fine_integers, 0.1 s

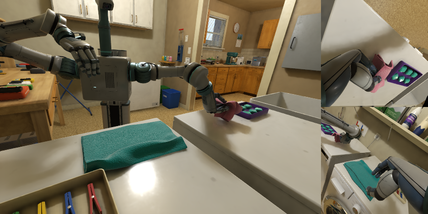R 389 41 203, 8 28 -96, 61 75 27, 36, tips 15 22 122, 21 73 123, 4 73 123, -13 74 120, -28 75 108. L 339 582 76, -23 96 -17, -3 17 98, 1, tips 16 -31 121, 21 -48 119, 4 -47 123, -13 -48 119, -27 -50 106. Camera 936 249 284, -93 8 -35, 6 100 5
38877,4119,20288,-10107,-29171,-4562,3632,1532,2185,12217,2116,7328,12289,428,7305,12280,-1257,7382,11992,-2750,7542,10755,33910,58155,7615,2538,-22751,-19055,124,1643,-3143,12129,2064,-4789,11885,448,-4746,12281,-1263,-4775,11925,-2721,-4986,10578

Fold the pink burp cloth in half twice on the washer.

38889,4089,20282,-10110,-29169,-4562,3644,1537,2129,12168,2139,7375,12275,397,7318,12245,-1254,7387,11989,-2800,7491,10757,34225,56959,6545,2580,-22797,-19048,0,2036,-6966,9987,1874,-2991,10921,503,-3484,11569,-1262,-4767,11923,-2730,-4987,10578
